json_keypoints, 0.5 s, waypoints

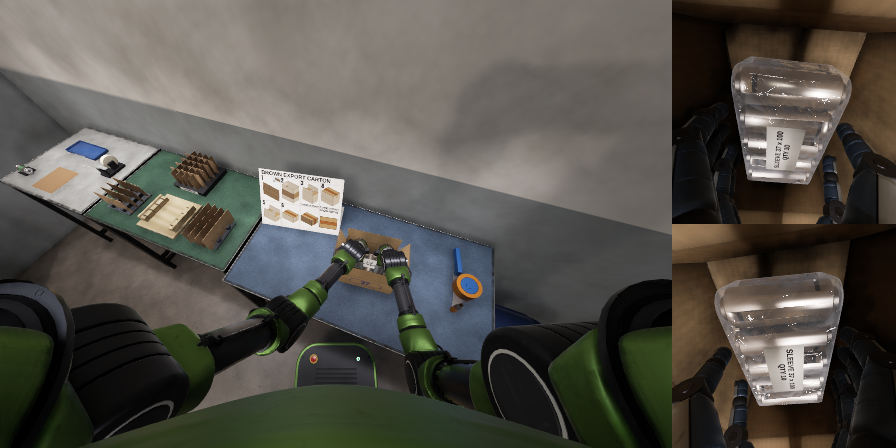R 495 -179 79, 5 18 -98, -97 25 0, 119, tips 0 -68 145, 12 67 147, -12 67 147. L 509 -117 80, -5 -18 -98, 97 -25 -1, 119, tips 0 69 146, 12 -68 147, -12 -68 147. Base. Head 0 57. Camera 104 -2 1030, 54 0 -84, 0 -100 0
{"right": {"points": [489.4, -201.3, 196.6, 562.0, -196.7, 78.6, 427.8, -162.0, 78.8], "thumb": [0.0, -68.4, 145.2], "index": [11.5, 67.3, 146.6], "middle": [-11.5, 67.3, 146.8]}, "left": {"points": [515.4, -95.5, 197.6, 576.3, -134.3, 79.1, 441.5, -99.6, 80.3], "thumb": [0.0, 68.7, 145.5], "index": [11.5, -67.6, 146.7], "middle": [-11.5, -67.5, 147.0]}, "base": [0.0, 0.0, 0.000], "head": [0.000, 0.996]}

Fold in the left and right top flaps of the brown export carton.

{"right": {"points": [489.1, -202.1, 357.8, 561.5, -197.1, 239.8, 427.6, -161.9, 240.3], "thumb": [0.0, -68.3, 145.2], "middle": [-11.5, 67.2, 146.9]}, "left": {"points": [516.9, -92.4, 358.9, 577.6, -131.3, 240.2, 442.3, -97.6, 242.0], "thumb": [0.0, 69.7, 145.5], "middle": [-11.5, -68.0, 147.0]}, "base": [0.1, 0.1, 0.000], "head": [0.003, 0.996]}
